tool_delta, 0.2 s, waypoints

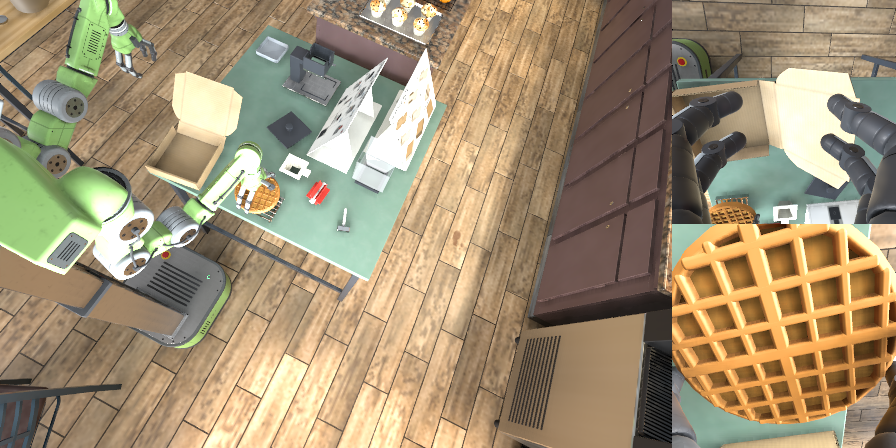R -178 1225 614, -1 100 0, -49 0 -87, 126, tips 19 -89 136, 18 90 136, -18 89 137, -18 -90 136. L -578 987 972, 4 100 9, 44 -10 89, 65, tips 18 41 146, 18 -40 146, -18 -40 146, -18 40 146. Base. Camera 2064, 10 92 37, 99 -11 0

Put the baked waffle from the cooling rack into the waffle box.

R475499492500500506500t499511506i500479510m500483508r500518508 L500500500500500500501t500500500i500500500m500500500 B500500500
